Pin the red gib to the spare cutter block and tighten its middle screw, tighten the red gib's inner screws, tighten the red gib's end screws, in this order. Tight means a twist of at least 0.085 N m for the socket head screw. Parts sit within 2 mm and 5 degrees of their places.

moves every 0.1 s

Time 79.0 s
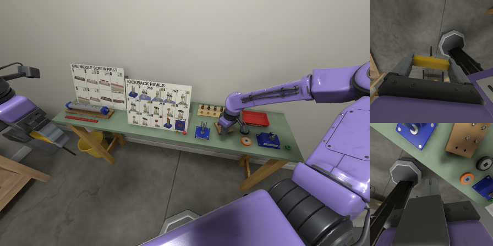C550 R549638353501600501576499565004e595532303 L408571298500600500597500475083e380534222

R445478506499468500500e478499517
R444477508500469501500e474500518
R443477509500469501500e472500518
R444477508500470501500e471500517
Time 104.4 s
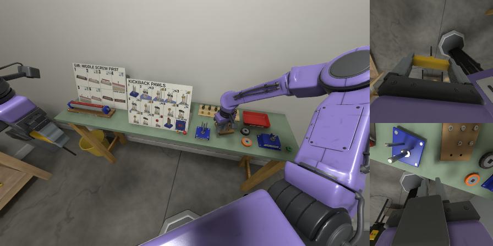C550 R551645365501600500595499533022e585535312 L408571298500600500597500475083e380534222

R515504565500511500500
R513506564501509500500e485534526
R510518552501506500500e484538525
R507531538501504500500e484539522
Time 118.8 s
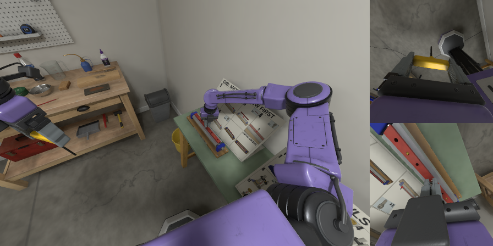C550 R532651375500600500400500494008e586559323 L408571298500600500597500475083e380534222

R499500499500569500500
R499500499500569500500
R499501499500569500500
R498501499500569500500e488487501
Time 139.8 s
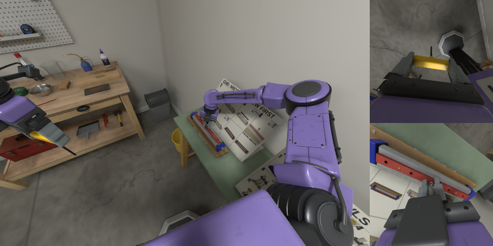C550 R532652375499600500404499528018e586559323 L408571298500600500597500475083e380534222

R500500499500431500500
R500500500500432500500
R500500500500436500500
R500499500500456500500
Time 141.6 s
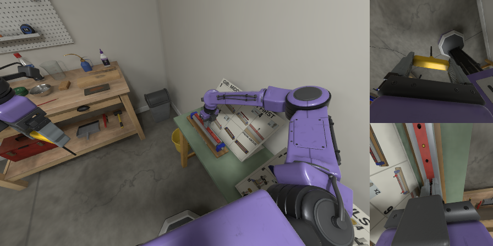C550 R532652374500600499408500462008e587562323 L408571298500600500597500475083e380534222

R499500499500569500500
R500500499500569500500
R500500499500570500500e492487501
R500500499500570500500
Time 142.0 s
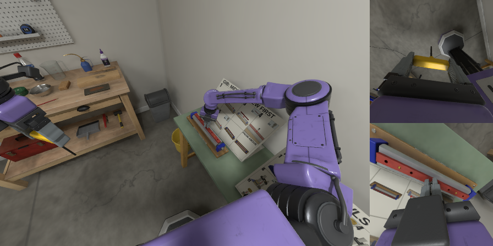C550 R532652375499600500412499548008e585558323 L408571298500600500597500475083e380533222

R500500499500569500500
R500500499500569500500e488486501
R500500500500569500500
R499500500500569500500
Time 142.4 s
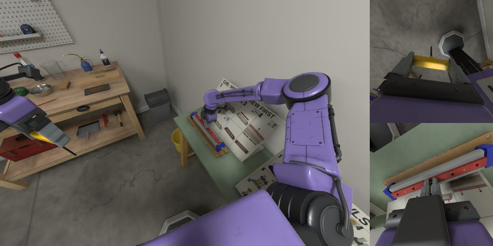C550 R532652375499600501472499596008e581552323 L408572298500600500597500475083e380534222

R499500500500569500500e483485501
R499500499500569500500
R499501499500569500500
R499501499500569500500
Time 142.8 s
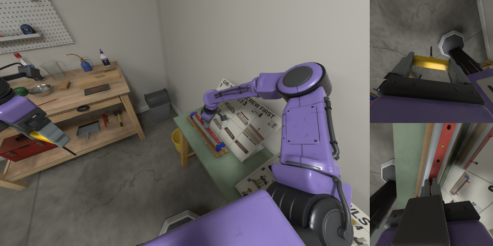C550 R532652376500600501566499575008e574546323 L408571298500600500597500475083e379534222

R499501499500568500500e476486499
R499501500499568500500
R499501500499569500500
R499501500500569500500e473489498
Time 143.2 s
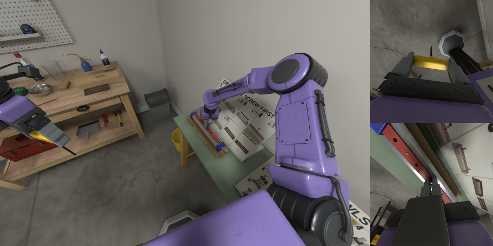C550 R533652376501600500600499507008e564540323 L408571298500600500597500475083e380533222

R500501500500569499500
R500501500500569500500
R500501500500569500500
R500501500500568499500e472494496
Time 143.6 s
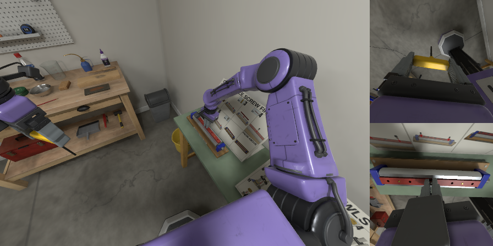C550 R534652375500600499559499419008e554537321 L408571298500600500597500475083e380534222

R500501500500568499500
R500501500500569499500
R500501499501569500500
R500501500501568499500
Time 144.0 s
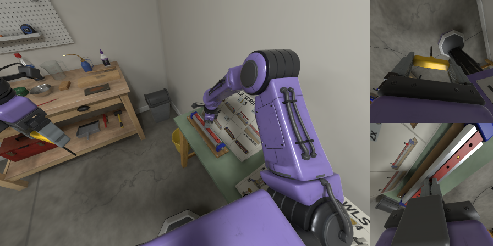C550 R533652375500600499474499404008e544536320 L408572298500600500597500475083e380534222

R500501500500555499500
R500501500500531499500
R500501500500511500500
hold
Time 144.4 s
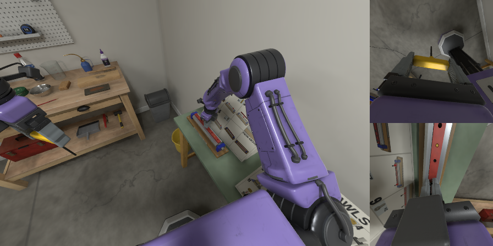C550 R533652375500600499431500428008e538536318 L408572298500600500597500475083e380534222

hold
R500501499500500500515
hold
R500501500500499500500
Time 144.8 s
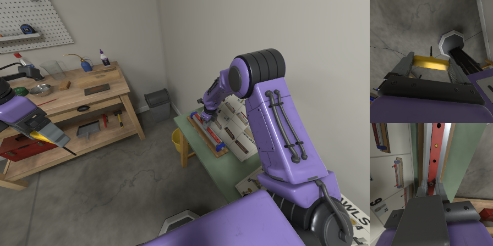C550 R533652374500600499430499428022e537536318 L408572298500600500597500475083e380534222

hold
R500498500
R500491499e505494497
R500482498500497500500
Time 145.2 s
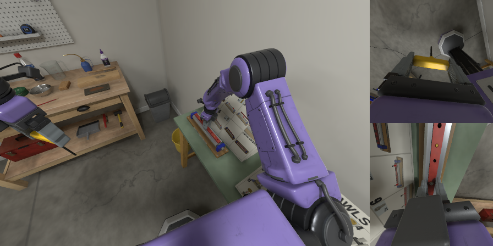C550 R533652374500600499431500428023e538536318 L408571298500600500597500475083e380534222

R496475493500486500500
R492473486500474500500
R487475481500462500500
R485478478499455500500
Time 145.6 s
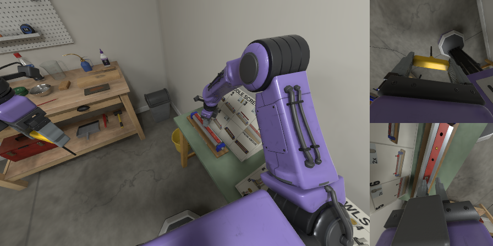C550 R530642370500600500454500411023e541528313 L408571298500600500597500475083e380533222

R484480476499452500500
R485481475499451500500
R485481475499451500500e519483486
R485481476500451500500e520485488
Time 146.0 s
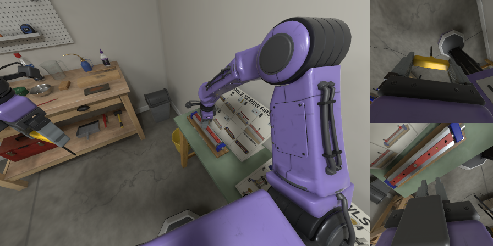C550 R525635361501600499516499401023e546520307 L408571298500600499597500475083e380534222

R484481476500451500500e521487488
R484480476499451500500e520489488
R485481476499453500500e521491490
R487482478499457500500e520493491
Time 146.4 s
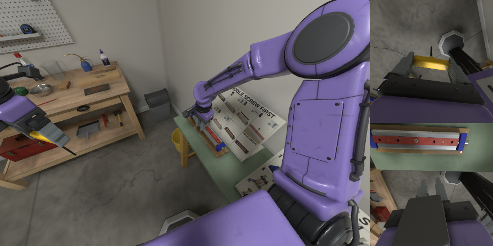C550 R519627353501600500571499430023e554516302 L408571298500600500597500475083e380534222

R490487483500466500500e516496494
R492491488499476500500
R495495494499487500500
hold
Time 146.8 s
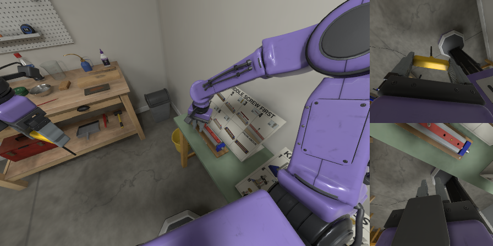C550 R516623348501600500591499459023e558514301 L408571298500600500597500475083e380534222

hold
hold
hold
B500500499
B501500493
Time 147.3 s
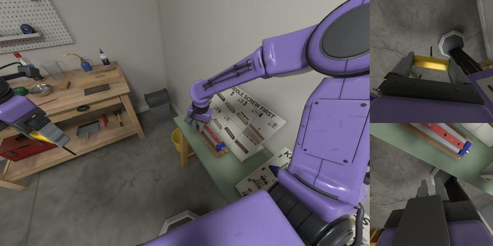C550 R516623348501600500592499460023e558515301 L408571298500600500597500475083e380533222

B503500481
R501500500 L501500501 B505500466
R502501501 B506500453
B507500442
